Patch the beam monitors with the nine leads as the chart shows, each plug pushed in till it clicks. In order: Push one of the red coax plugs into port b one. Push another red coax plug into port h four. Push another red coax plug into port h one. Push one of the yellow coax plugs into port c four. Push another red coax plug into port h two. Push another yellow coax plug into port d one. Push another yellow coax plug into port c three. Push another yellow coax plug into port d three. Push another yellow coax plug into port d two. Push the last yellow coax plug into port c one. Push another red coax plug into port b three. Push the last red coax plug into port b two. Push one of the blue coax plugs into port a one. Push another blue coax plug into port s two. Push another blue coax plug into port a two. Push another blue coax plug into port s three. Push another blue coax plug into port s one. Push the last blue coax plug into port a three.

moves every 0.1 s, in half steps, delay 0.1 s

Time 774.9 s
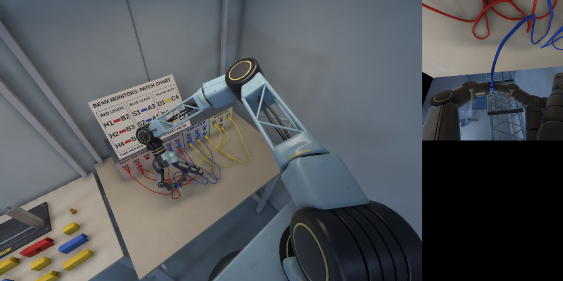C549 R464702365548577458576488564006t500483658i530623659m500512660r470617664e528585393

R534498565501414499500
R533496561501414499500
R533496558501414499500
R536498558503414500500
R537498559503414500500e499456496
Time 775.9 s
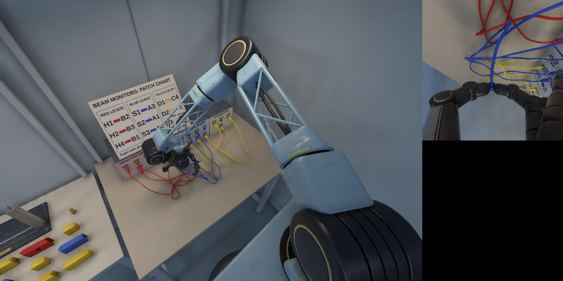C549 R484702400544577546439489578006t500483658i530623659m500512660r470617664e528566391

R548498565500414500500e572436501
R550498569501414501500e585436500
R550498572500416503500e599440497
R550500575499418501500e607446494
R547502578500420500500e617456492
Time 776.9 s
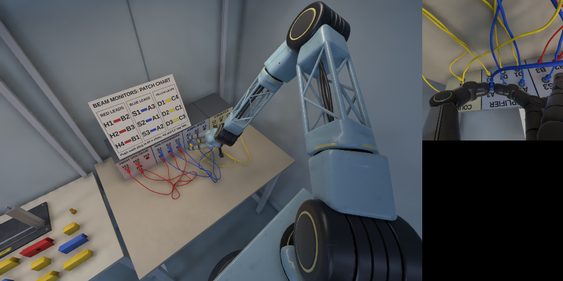C549 R501706440467577554409489460006t500483658i530623659m500512660r470617664e576550389

R496536589499454501500e552562507
R483532568499474501500e524558510
R483522548e506542508
R489510523e497522506
Re501508501
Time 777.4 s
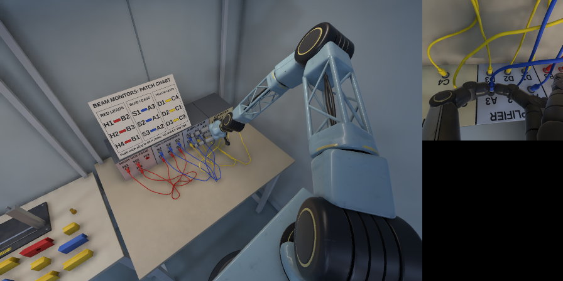C549 R499712455456577546420489441006t500483658i530623659m500512660r470617664e581561391

R499498501
hold
hold
hold
hold
hold
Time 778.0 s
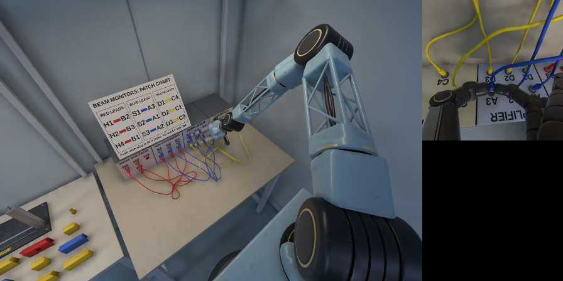C549 R499712456455577546420489441006t500483658i530623659m500512660r470617664e582561391

R497500503
R492500506
R490500507
R492500509
R494498509
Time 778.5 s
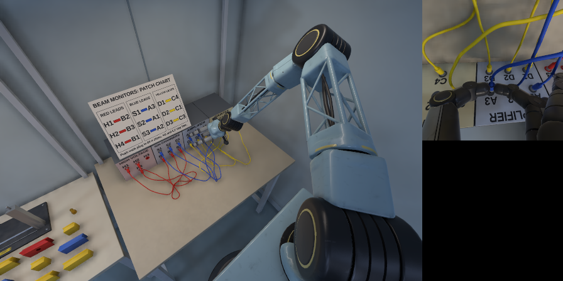C549 R497712457455577546420488441006t500483658i530623659m500512660r470617664e580561391

R494498509
R493500510
R493500510
R493500507
R494500506
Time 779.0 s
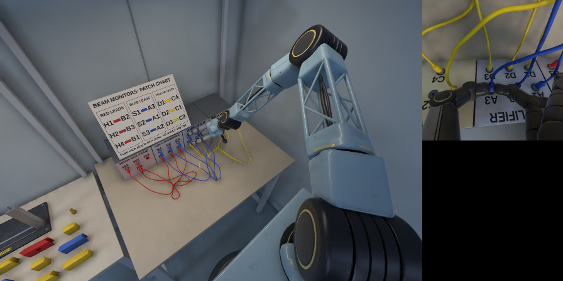C549 R495712459455577546420489441006t500483658i530623658m500512660r470617664e578562392

R493500507
R492500506
R492500506
R490500504i500502498r500505495
R489498506
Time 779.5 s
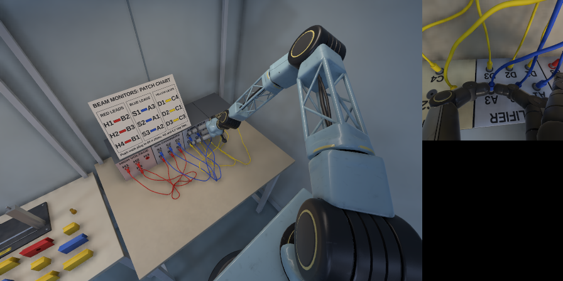C549 R495712460455577546420488441006t500483658i530624658m500512660r470618663e577562392

R487498510r500505495
R486498511i500500501r500506495
R483500514
R482500516i500500501
R482500516
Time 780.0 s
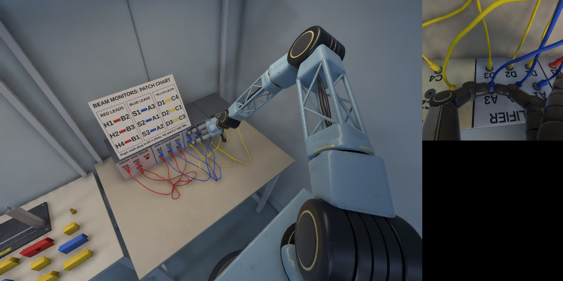C549 R494712461455577545421489440006t500482658i530624657m500512660r470623659e577563392

R499500499
Ri500501499r500505495
R499500496499504499500i500500501
Rr500505495
R497500497i500500501r500505495
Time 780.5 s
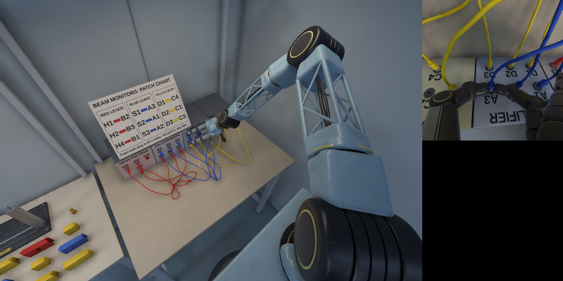C549 R494712461455577546420489440006t500482658i530625657m500511660r470625657e576562392

Rr500505495
Rr500505495
hold
R497500497500498500500r500500499
R499500499500490500500r500497503
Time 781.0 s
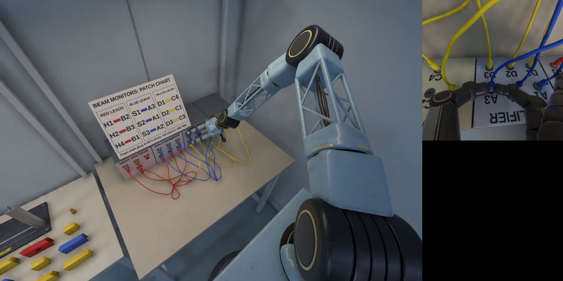C549 R494712461455577546420489441006t500482658i530625657m500511660r470630652e576562392

R497500500500486500500r500496504
Rr500498502
hold
hold
hold
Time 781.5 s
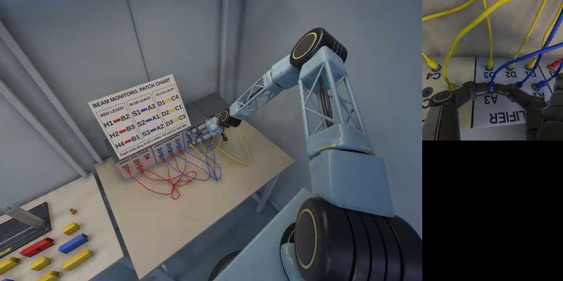C549 R494712461453577543424489436006t500482658i530625657m500511660r470626655e579564392

R493500501
R490500504500498500500
R487498507
R487498510
R486498511
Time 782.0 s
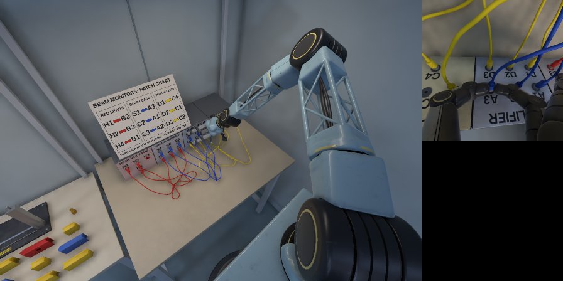C549 R494712462453577543424489436006t500482658i530625657m500512660r470626655e579564392

R486500511
R483500514
R483500517
R482500518
hold
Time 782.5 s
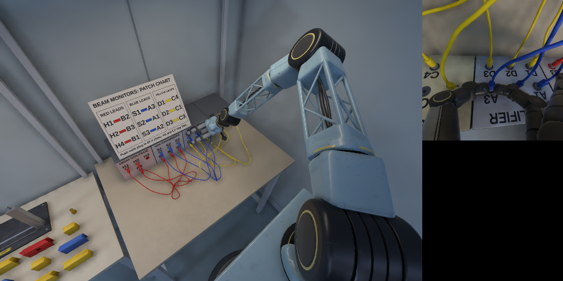C549 R493712463453577542424489436006t500482658i530625657m500512660r470627655e578564392

R499502501500500500500
R499502499r500499501
Rr500498502
Rr500496504
Rr500495505
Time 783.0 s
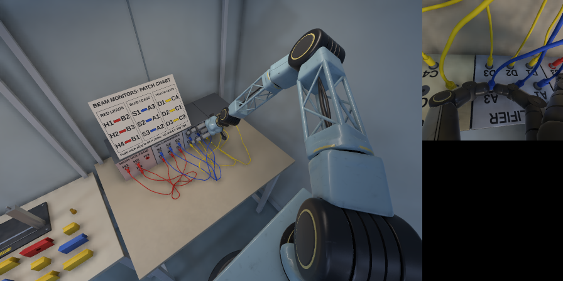C549 R493712463453577542424489436006t500482658i530625657m500511660r470627655e578565392

hold
Rt500512494m500479486r500497503
R497500497t500500499m500506500r500498501
R497500497500502500500t500496500m500511500
Rt500492500m500516500r500498502
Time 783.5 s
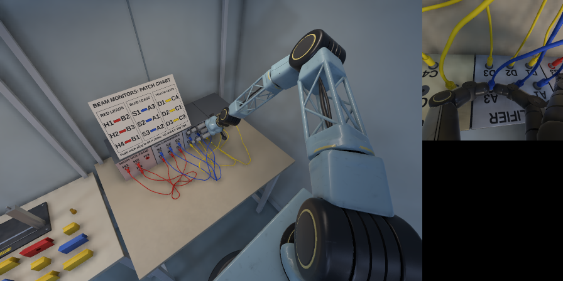C549 R493712463452577542425489435010t500481658i530625657m500514659r470624657e579565392

Rt500492500m500511501r500496503
Rt500495500m500504500
Rt500499500m500499500r500500499
Rm500498500r500501498
Rt500501500r500500499
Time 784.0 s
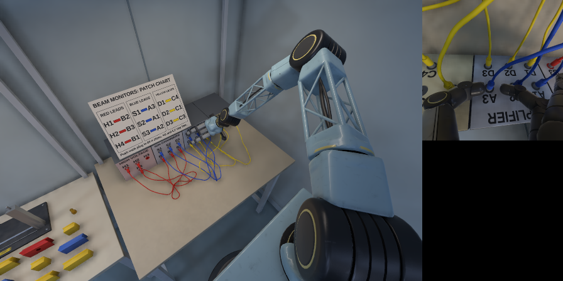C549 R492712462452577542425489435026t500475658i530625657m500523660r470624656e579565392

R500500500r500502498
Rr500504497
R508496491
R517490477r500499502
R527462465
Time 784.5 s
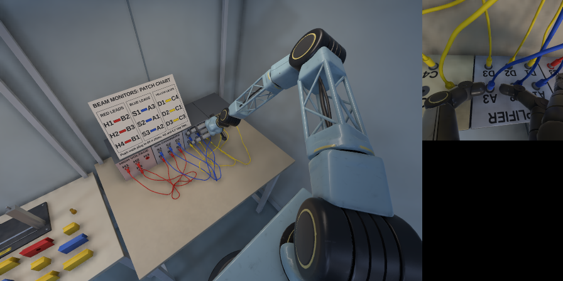C549 R495711460453577543424489436025t500475658i530625657m500523660r470628654e580563392

R534428457
R529404448500500497500
R518398433501502496500e500380460
R507420442e489402466
R501458467e491448480
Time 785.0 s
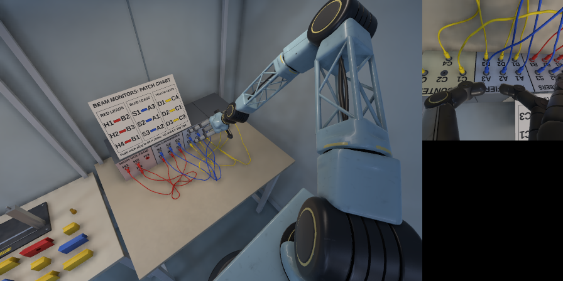C549 R500689446455577544423491437025t500475658i530625657m500523660r470625657e583539384

R500490494499500499500e496486496
hold
hold
R488470455500500497500t500498500m500502500
R477440412501502493500t500495500m500505500
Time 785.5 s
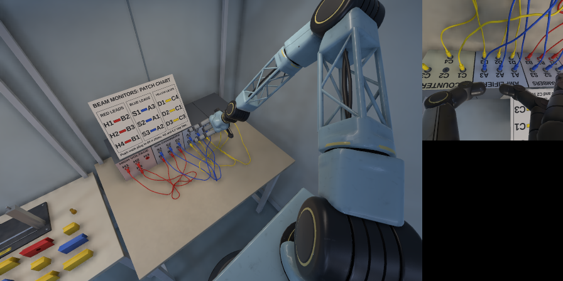C549 R499686442456578544423492437026t500474658i530625657m500523660r470625657e581534382

R468428384503504491500t500491500m500509500
R465436379501506490500t500489501m500511501e411398451
R468442384500506492500t500488506m500512506e412408447
R471444393500506492500t500488511m500511511e416414442
R474450404501504493500t500489514m500511515
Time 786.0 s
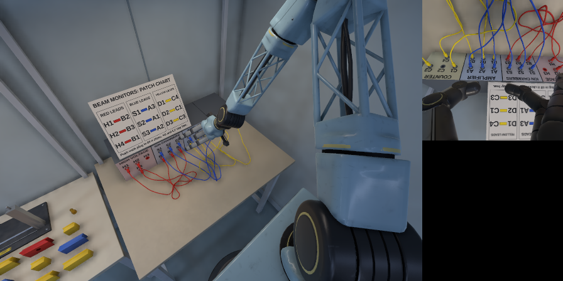C549 R491670413463580547419498441059t500459665i530625657m500540669r470625657e561509370

R477458418500502494500t500490512m500507510
R486470441t500490508m500510507
R490480462t500490504m500511503
R494490480t500489501m500513502
Rt500489499m500512500
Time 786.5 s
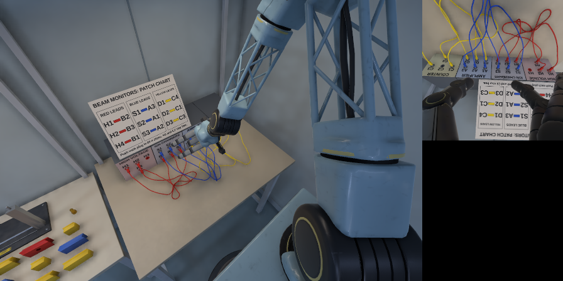C549 R488664402465581548419499441092t500442677i530625657m500557678r470625657e552500362

Rt500487499m500512500
Rt500487500m500511500
Rt500486500m500512500
Rm500511500
Rt500489500m500512500
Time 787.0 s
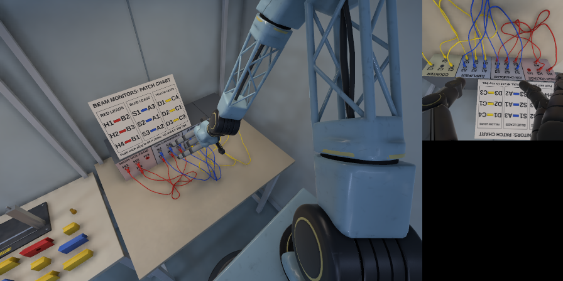C549 R488664402465581547419499441126t500425676i530625657m500574678r470625657e552500362

Rt500489500m500510500
Rt500493500
Rt500495500
hold
hold
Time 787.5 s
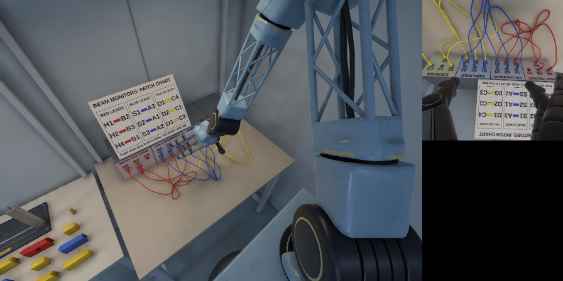C549 R488664402465581547419499441144t500416676i530625657m500583678r470625657e552500362

hold
hold
hold
hold
hold
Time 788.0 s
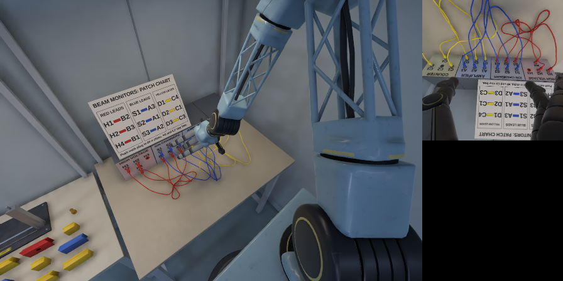C549 R488664402465581547419499441145t500415676i530625657m500583678r470625657e552500362

hold
hold
hold
hold
hold
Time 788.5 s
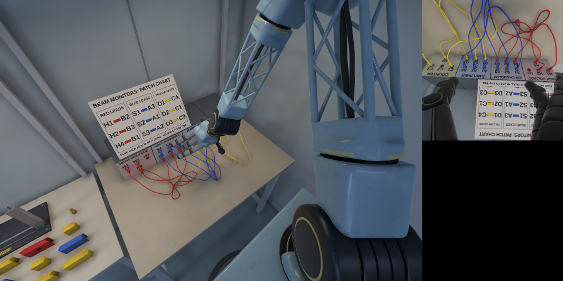C549 R488664402465581547419499441145t500415676i530625657m500583678r470625657e552500362

done
